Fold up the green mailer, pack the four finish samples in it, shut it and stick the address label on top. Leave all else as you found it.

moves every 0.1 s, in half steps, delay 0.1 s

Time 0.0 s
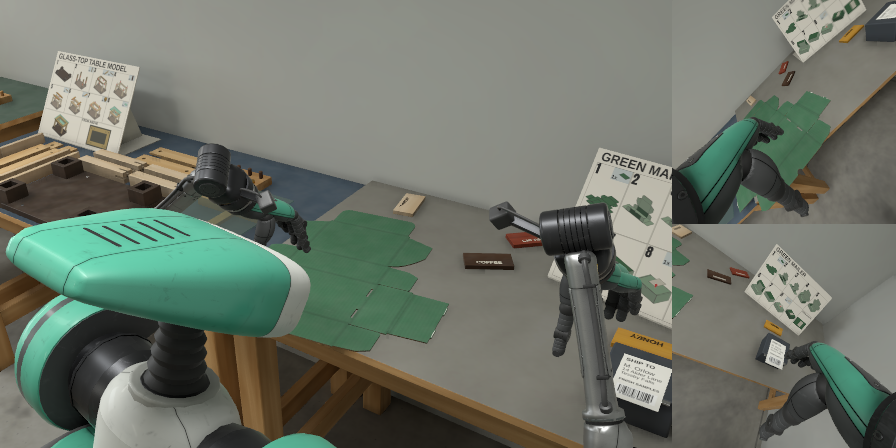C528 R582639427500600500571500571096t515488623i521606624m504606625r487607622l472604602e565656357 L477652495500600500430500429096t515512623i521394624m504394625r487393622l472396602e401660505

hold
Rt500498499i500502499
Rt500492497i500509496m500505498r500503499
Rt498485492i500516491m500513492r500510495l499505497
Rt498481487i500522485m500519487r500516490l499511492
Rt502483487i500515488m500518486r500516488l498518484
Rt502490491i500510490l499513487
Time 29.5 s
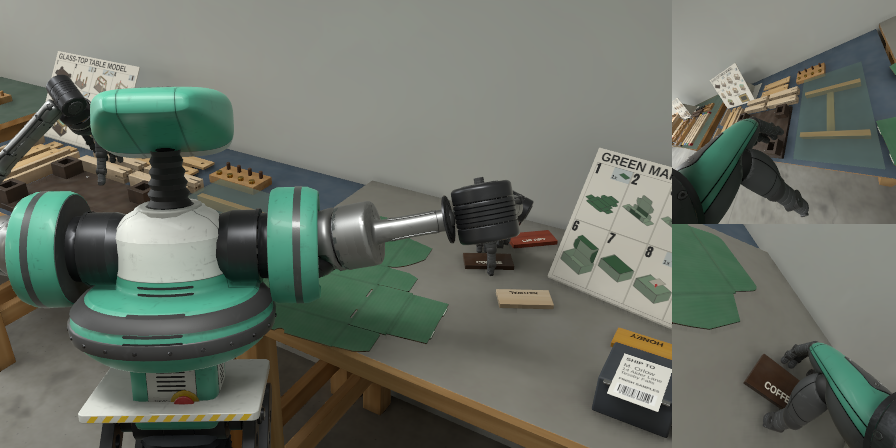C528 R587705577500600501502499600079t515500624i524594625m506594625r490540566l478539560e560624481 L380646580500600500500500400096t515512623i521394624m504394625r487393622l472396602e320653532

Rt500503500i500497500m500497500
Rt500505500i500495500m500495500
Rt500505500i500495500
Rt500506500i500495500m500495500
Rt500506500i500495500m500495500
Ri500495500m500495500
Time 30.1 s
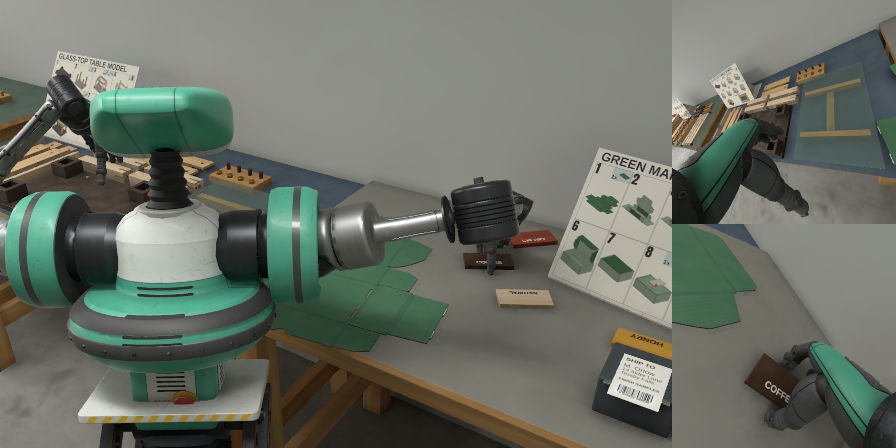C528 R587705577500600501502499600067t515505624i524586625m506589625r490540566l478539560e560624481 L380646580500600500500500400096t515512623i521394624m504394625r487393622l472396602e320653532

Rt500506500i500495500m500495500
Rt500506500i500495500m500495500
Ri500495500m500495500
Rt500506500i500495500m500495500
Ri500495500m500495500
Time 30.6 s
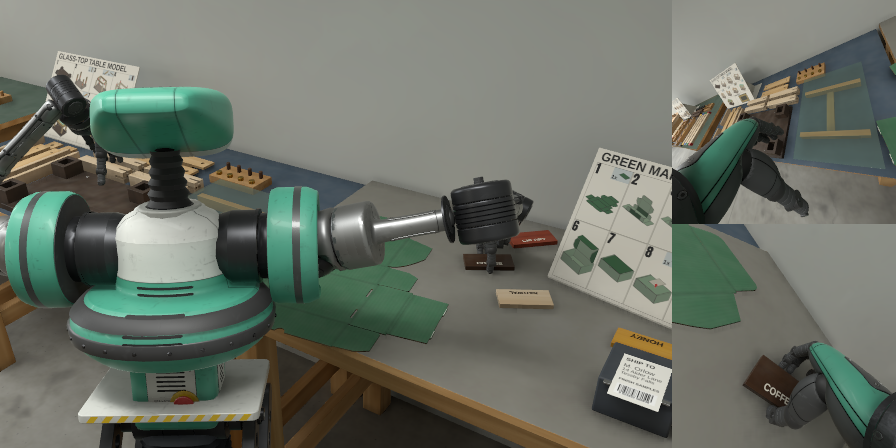C528 R587705577500600501502499600055t515510624i524580625m506581625r490540566l478539560e560624481 L380646580500600500500500400096t515512623i521394624m504394625r487393622l472396602e320653532

Rt500505500i500495500m500495500
Rt501500500i499500500m500496500
Rt500502500i500499500m500500501
Rt501518499i499492499m500494499r500501499l501500499
Rt502534493i499484497m500487496r500500497l501500497
Rt504545487i498478495m499480493
R500502502t504543487r500500497l501500497
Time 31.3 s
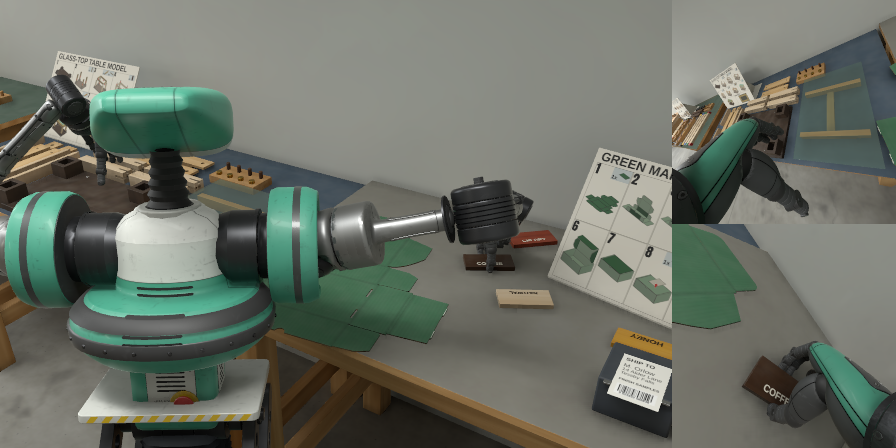C528 R587705576500600501502499600049t515513624i524577625m506577625r490540564l479539557e560624481 L380646580500600500500500400096t515512623i521394624m504394625r487393622l472396602e320653533

Rt504544486i498477494m499479493r500500497l501501497
R500500502r500500497
R500490500r500500497l500500498
R501474496r500500497l500500498
R505458472
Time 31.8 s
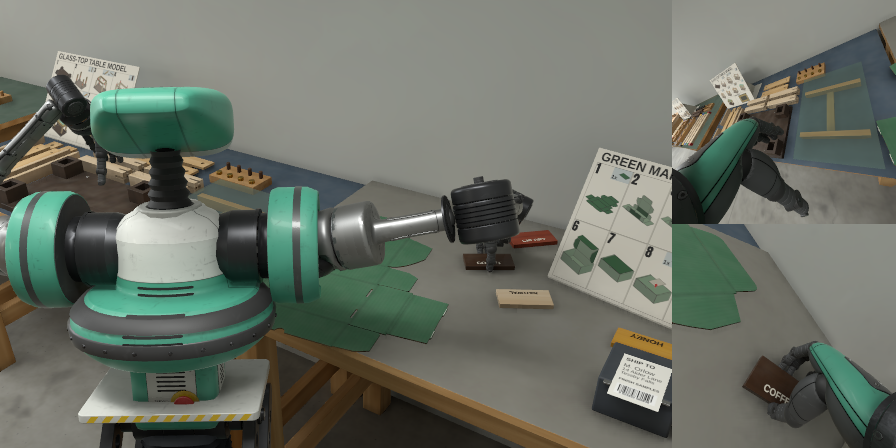C528 R587703576499600501502499600048t514514624i524577625m506577625r490540559l479539554e559623480 L380646580500600500500500400096t515512623i521394624m504394625r487393622l472396602e320653533

R510450443
R515456409r500501498l500501499
R521466386
R524482370500502500500e458480412
R525494366r499501499l500501499e457500408
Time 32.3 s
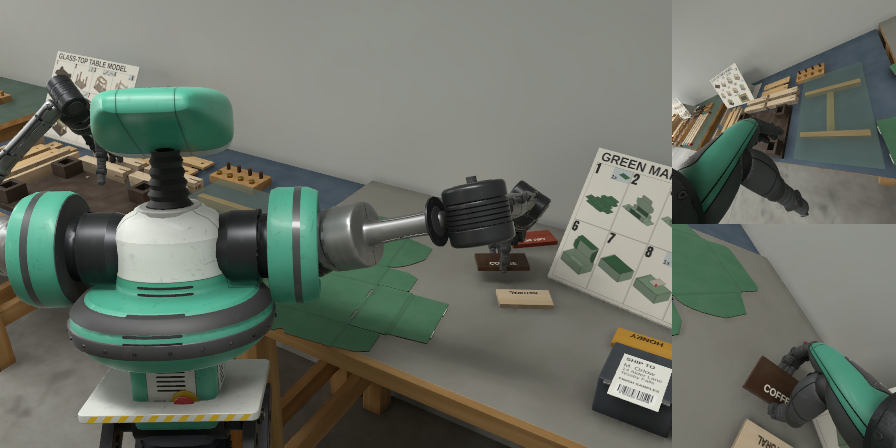C528 R591694553500600502502498600048t514514624i524577625m506577625r491541557l479541552e551616462 L380646580500600500500500400096t515512623i521394624m504394625r487393622l472396602e320653533

R523504366e456520409
R522508370
R520522382498500502500r500502499
R517532401
R511540435
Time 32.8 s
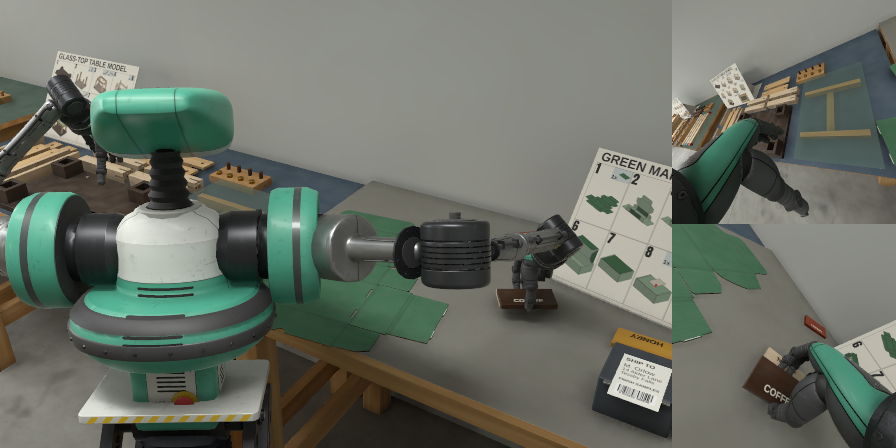C528 R595698522500600502503498600048t514514624i524577625m506577625r490543556l478541551e541622443 L380646580500600500500500400096t515512623i521394624m504394625r487393622l472396602e320653533

R508542463
R505536485
R501526494
R500512500500502500500
R500506500
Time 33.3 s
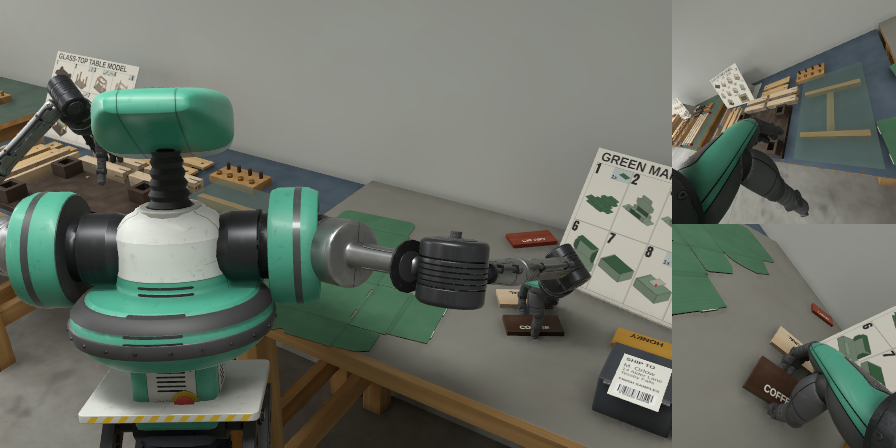C528 R596705517500600501503499600048t514514624i524577625m506577625r490543556l478541551e541626441 L380646580500600500500500400096t515512623i521394624m504394625r487393622l472396602e320653533

R500506500500500500500
hold
R502500500
hold
Rt506544486
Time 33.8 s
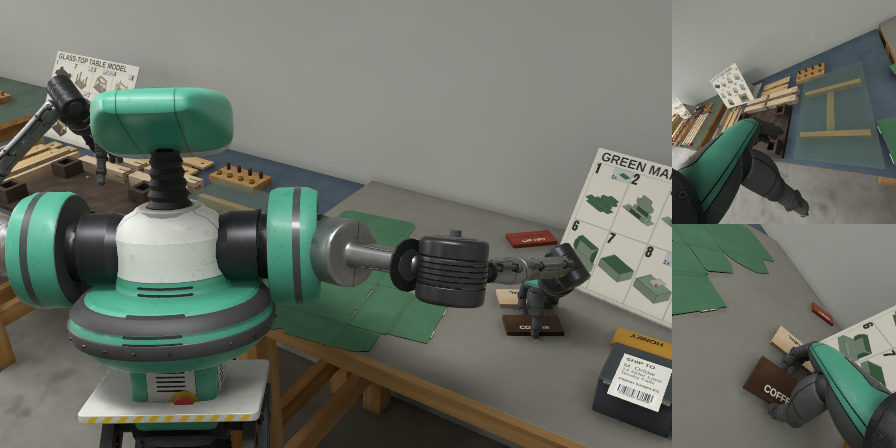C528 R597705517500600501503499600048t514513624i524577625m506577625r490543556l478541551e541626442 L380646580500600500500500400096t515512623i521394624m504394625r487393622l472396602e320653533

hold
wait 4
Rt505538490i497480496m500482495
Rt502517498i499492499m500492498
Rt500499500i501500500m499500500
Rt500499500i501501500m500501500
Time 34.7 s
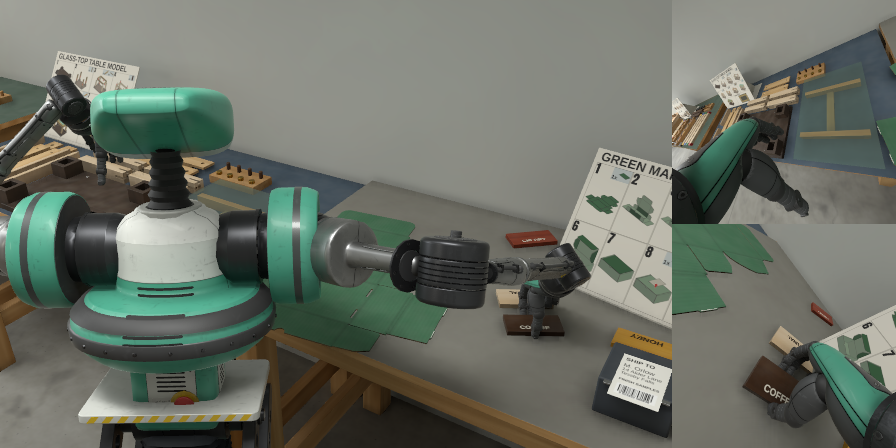C528 R597705517500600501503499600050t515513625i524578625m506577625r490543556l478541551e541626442 L380646580500600500500500400096t515512623i521394624m504394625r487393622l472396602e320653533

Rt500499500i500502500m500502500
Rt500499500i500502500m500502500
Rt500495500i500505500m500505500r500500501l500500501
R500502500t500490499i500510500m500510500r500498504l500500503
R498504500t501489499i499510500m500510500r500499504l500499503
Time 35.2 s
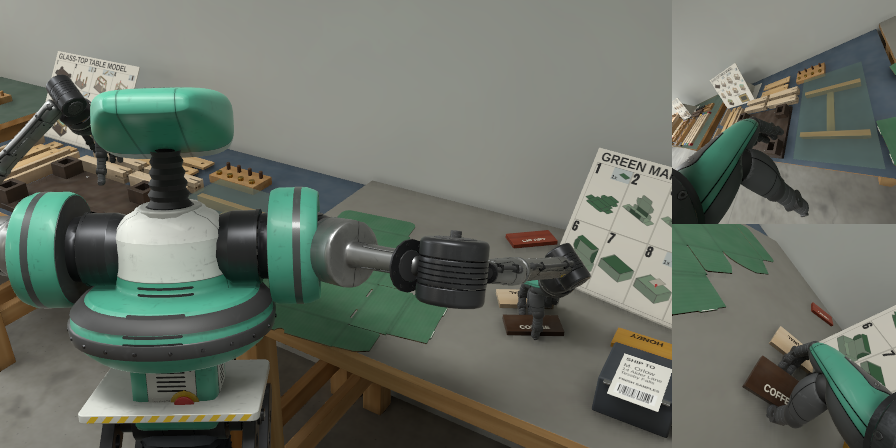C528 R597705517500600501503499600062t514507624i525584626m506584625r490542557l478541552e541626442 L380646580500600500500500400096t515512623i521394624m504394625r487393622l472396602e320653533

Rt501491499i499505500m500506500r500498506l501498505
R500500500m500505501r500499505l500499503
R500476502t500500501i500501500m501505501r500500504l500500503
R500444502t500502501i500502500m501507501r500500502l500500502
R497432518500504500500m500502500r500500502
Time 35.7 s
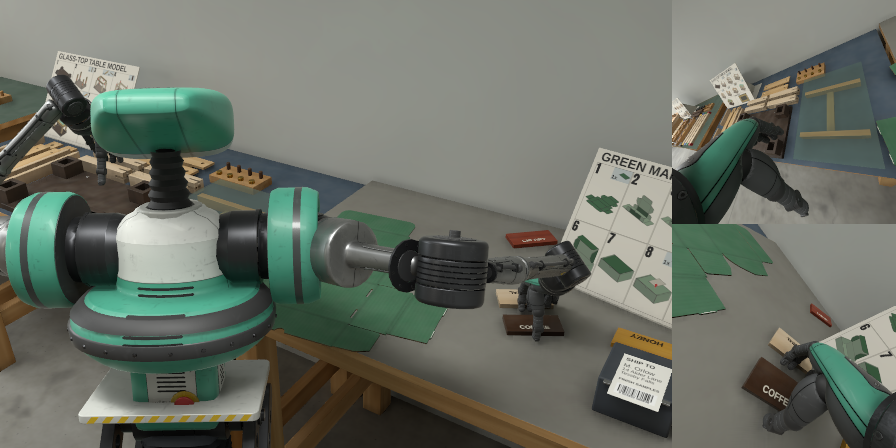C528 R596700517500600501504499600077t515500624i524591626m506593626r490541564l478540557e540624441 L380646580500600500500500400096t515512623i521394624m504394625r487393622l472396602e320653533

R495440542498508502500t500499500i500504500m500502499
R493462576498512502500r500500502l501500501
R495482605496516501500e534458565
R492494620496520501500t500497500i500503500m500503500e539456582
R490496622498520500500t500498500i500502500m500502500l500499501e535458591
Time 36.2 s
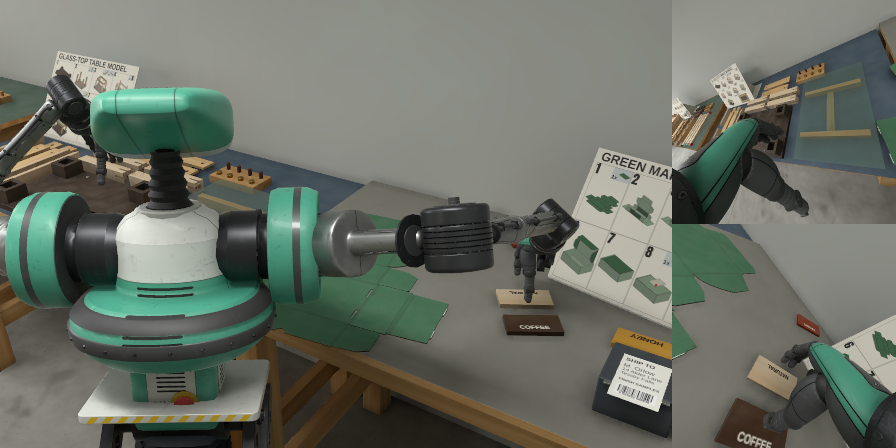C528 R595691538499600498515502599082t515498624i524595626m506595625r490541566l479540559e545614453 L380646580500600500500500400096t515512623i521394624m504394625r487393622l472396602e320653533

R492496622498520500500t500496500i500504500m500505500
R496498621498520500500t500499500i500501500m500502500
R505502614498520500500t500496500i500504500m500505500
R516504608498518500500t500498500i500501500m500501500
R531508603498516500500t500496499i500504499m500504500
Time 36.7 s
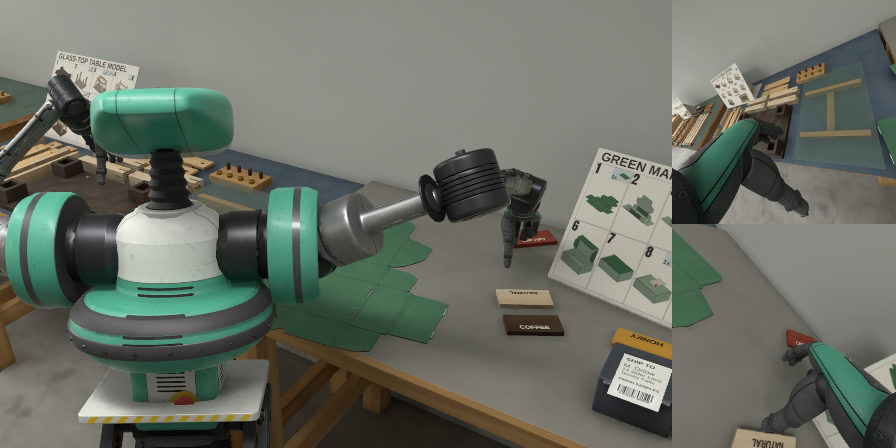C528 R596691568497600495532505595092t515493624i524600626m506601625r490540566l479539560e554610478 L380646580500600500500500400096t515512623i521394624m504394625r487393622l472396602e320653533

R541510596498514500500t500499500i500501500m500501500e527542590
R545512583498512500500t500497499i500504499m500504500e524550577
R543512572500510500500i500502500e519558566
R540510562500508498500m500502500
R536510551498508498500t500498500i500501500m500502500
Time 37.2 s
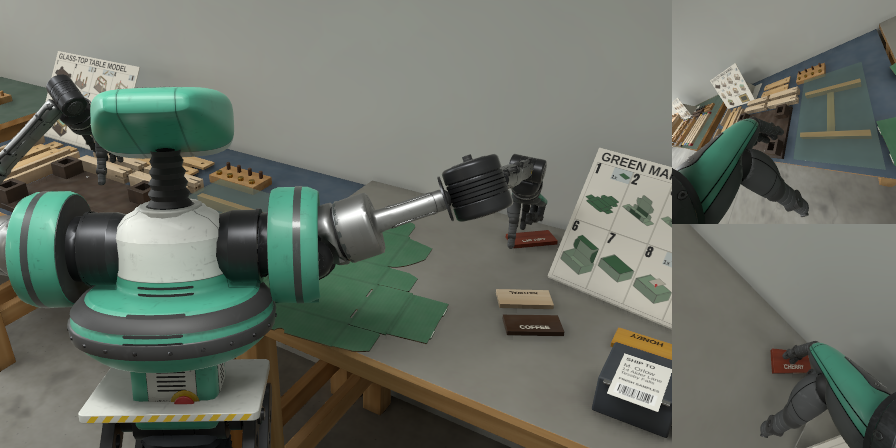C528 R606694588495600493541508591096t515490623i524604625m507604625r490540566l479539560e560624498 L380646580500600500500500400096t515512623i521394624m504394625r487393622l472396602e320653533

R531506542498508498500
R531506536500506500500
R528504537500506500500t500501500i500499500m500498500
R526508541500506498500t500499500i500501500m500501500
R525516547500506498500
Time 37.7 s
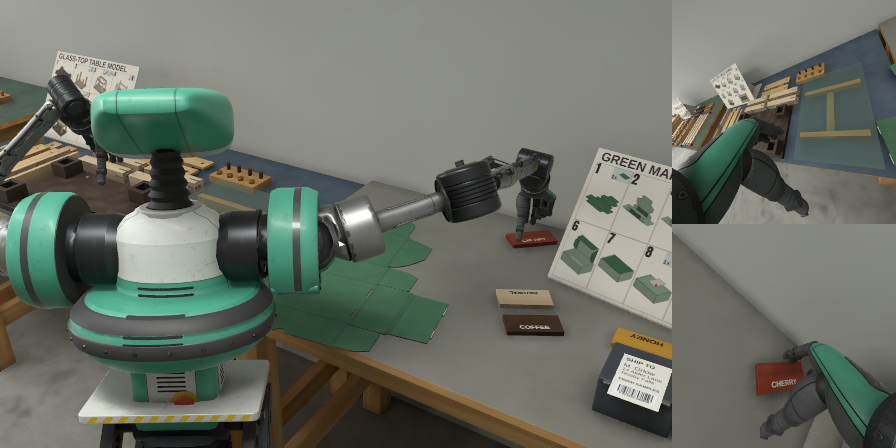C528 R613696598495600492547509588096t515489623i524604625m507605625r490540566l479539560e558629514 L380646580500600500500500400096t515512623i521394624m504394625r487393622l472396602e320653533

R520526538500504500500
R511534518
R507528493
R503514472
R496502461e519476450 Le500502500
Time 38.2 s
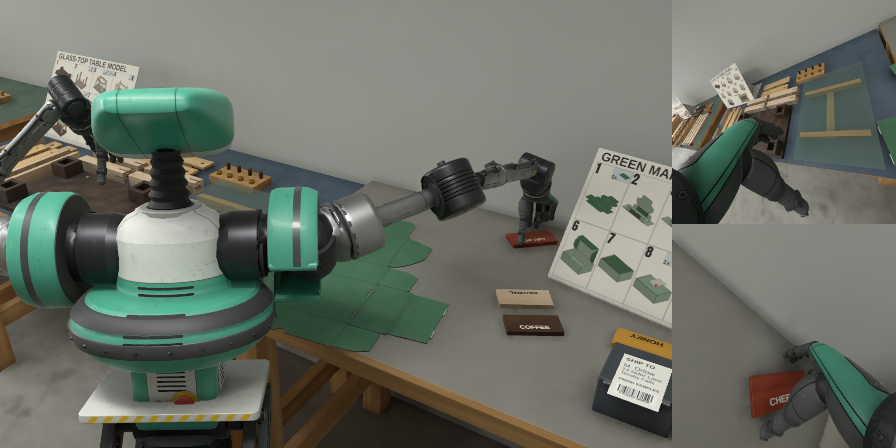C528 R616703601494600492548510587096t514488623i524605624m507606625r490540566l479539560e556634521 L380646580500600500500500400096t515512623i521394624m504394625r487393622l472396602e320653533

R489500460
R482500462
R478502464
R475500465
R475500465
